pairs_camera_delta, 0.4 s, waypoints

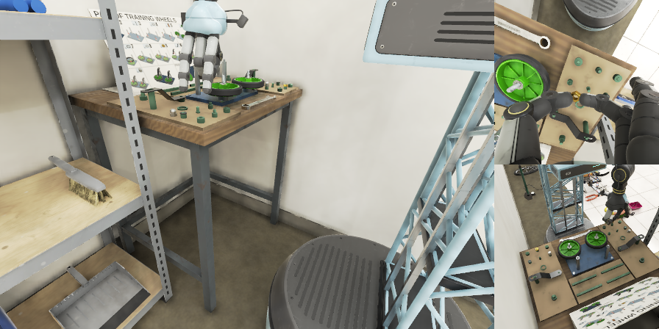R -104 -239 652, -3 86 51, -21 49 -84, 10, tips 0 -18 158, 30 101 173, 0 14 160, -30 100 173. Base. Camera 1012, 3 -87 -49

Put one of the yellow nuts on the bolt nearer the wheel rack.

position x=+14 y=-38 z=+40 rotation rx=+2.4 ry=-13.0 rz=-7.7 grip=-10 thumb thumb_x=+0 thumb_y=+3 thumb_z=-2 index index_x=+0 index_y=+0 index_z=+0 middle middle_x=+0 middle_y=-4 middle_z=-2 ring ring_x=+0 ring_y=+1 ring_z=+0 | base forward=+0 left=+0 turn_left=+0.0
